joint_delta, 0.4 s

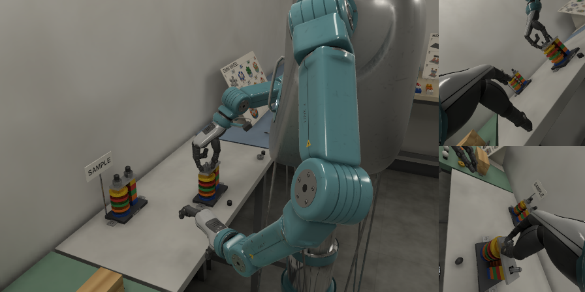R joints 19 23 -60 103 12 -58 24, 351 -20 127, 0 0 -100, 77 64 0, 12, tips 15 27 125, 16 64 126, 7 44 70. L joints -20 48 -40 86 35 37 -5, 274 250 82, 55 -33 -77, -66 40 -64, 96, tips 15 12 123, 21 -106 124, 4 -106 125. Torso joints 503. Base. Camera -36 970 710, 30 -85 -44, -94 -33 0

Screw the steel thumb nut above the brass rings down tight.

R500500500500500499500506t492497499i507503500m500500499 B500500500
